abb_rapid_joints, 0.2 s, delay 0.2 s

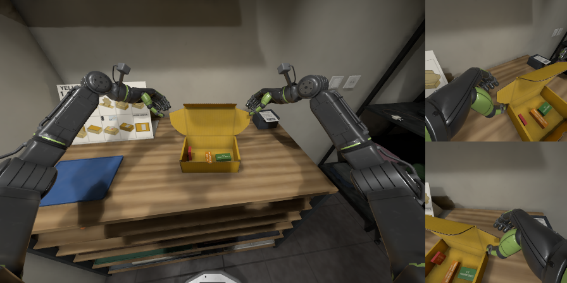R joints 72 36 -42 76 74 -65 41, 653 -160 224, 6 65 -75, 100 -1 7, 46, tips 15 17 125, 21 77 125, 4 78 125, -13 78 121, -27 80 109. L joints 76 41 -48 69 90 -66 24, 641 198 223, -3 -63 -77, -99 14 -7, 46, tips 15 -16 124, 21 -77 125, 4 -78 125, -13 -79 121, -28 -81 109. Torso joints 343. Base. Head 0 40. Camera 109 0 502, 76 0 -64, 0 -100 0
T_ROB_R: MoveAbsJ [72.0,36.1,-42.0,76.2,74.4,-65.3,40.6], vmax, fine, tool0;
T_ROB_R: g_MoveTo 45.8;
T_ROB_R: Set_thumb [14.9,16.7,124.5];
T_ROB_R: Set_index [20.9,77.3,125.2];
T_ROB_R: Set_middle [4.0,77.8,125.1];
T_ROB_R: Set_ring [-12.6,78.2,121.4];
T_ROB_R: Set_little [-27.4,80.4,109.5];
T_ROB_L: MoveAbsJ [76.5,41.0,-47.6,69.5,90.4,-66.5,23.8], vmax, fine, tool0;
T_ROB_L: g_MoveTo 46.4;
T_ROB_L: Set_thumb [14.6,-16.1,124.1];
T_ROB_L: Set_index [20.8,-77.2,125.2];
T_ROB_L: Set_middle [3.7,-77.8,125.2];
T_ROB_L: Set_ring [-12.6,-78.6,121.3];
T_ROB_L: Set_little [-27.5,-80.6,108.9];
Set_torso [343.3];
Set_base [0.0,0.0,0.0];
Set_head [-0.1,39.9];

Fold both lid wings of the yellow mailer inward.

T_ROB_R: MoveAbsJ [70.3,31.4,-43.2,71.8,74.7,-64.0,41.6], vmax, fine, tool0;
T_ROB_R: g_MoveTo 46.4;
T_ROB_R: Set_thumb [14.8,16.0,124.8];
T_ROB_R: Set_index [20.9,77.6,125.2];
T_ROB_R: Set_middle [4.0,78.3,125.3];
T_ROB_R: Set_ring [-12.6,77.8,121.3];
T_ROB_R: Set_little [-27.5,80.4,109.5];
T_ROB_L: MoveAbsJ [74.5,36.6,-51.7,70.2,83.7,-59.3,38.7], vmax, fine, tool0;
T_ROB_L: g_MoveTo 46.5;
T_ROB_L: Set_thumb [14.6,-15.9,124.1];
T_ROB_L: Set_index [20.8,-77.3,125.2];
T_ROB_L: Set_middle [3.7,-78.0,125.2];
T_ROB_L: Set_ring [-12.6,-78.5,121.3];
T_ROB_L: Set_little [-27.5,-80.4,108.9];
Set_base [-0.1,0.0,0.0];
